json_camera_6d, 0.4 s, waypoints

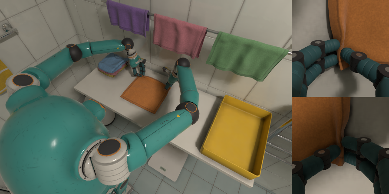R 139 -69 1043, -20 40 90, 57 -70 43, 1, tips 0 -8 143, 12 10 145, -12 10 145. L -32 -152 1109, 31 64 70, -50 74 -45, 1, tips 0 9 143, 12 -9 146, -12 -10 146. Base. Camera 1667, -2 -61 -79
{"right": {"position": [0.139, -0.069, 1.043], "rotation": [-0.801, -0.592, 0.087, 0.566, -0.702, 0.433], "gripper": 0.001, "thumb": [0.000, -0.008, 0.143], "index": [0.012, 0.010, 0.145], "middle": [-0.012, 0.010, 0.145]}, "left": {"position": [-0.032, -0.152, 1.109], "rotation": [0.808, 0.212, -0.550, -0.502, 0.736, -0.454], "gripper": 0.001, "thumb": [0.000, 0.009, 0.143], "index": [0.012, -0.009, 0.146], "middle": [-0.012, -0.010, 0.146]}, "base": [0.000, 0.000, 0.000]}

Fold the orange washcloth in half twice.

{"right": {"position": [0.137, -0.075, 1.029], "rotation": [-0.830, -0.554, 0.061, 0.537, -0.764, 0.359], "gripper": 0.000, "thumb": [0.000, -0.002, 0.140], "index": [0.012, 0.004, 0.143], "middle": [-0.012, 0.004, 0.143]}, "left": {"position": [-0.035, -0.157, 1.097], "rotation": [0.779, 0.253, -0.573, -0.517, 0.777, -0.360], "gripper": 0.000, "thumb": [0.000, 0.000, 0.139], "index": [0.012, -0.002, 0.143], "middle": [-0.012, -0.002, 0.143]}, "base": [0.000, 0.000, 0.000]}
